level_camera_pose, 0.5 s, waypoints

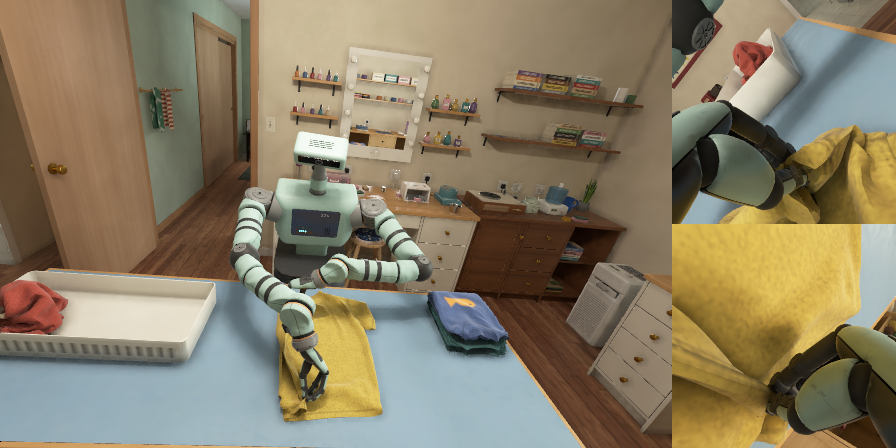R 4 685 500, -27 76 -60, 94 34 1, 0, tips 11 38 102, 18 42 105, 3 44 104. L -75 667 825, -27 96 -3, 95 27 15, 0, tips 17 -37 103, 19 -48 106, 7 -44 104. Base. Camera 1514, 5 41 91, 99 -11 0
R501671375473576440594534501000t500500500i500500500m500500500 L481667456473596497595527515000t500500500i500500500m500500500 B500500500

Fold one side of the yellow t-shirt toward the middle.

Rt508533477i496475484m501489494 L485670457467594497593533515000t502466477i496529483m497512493
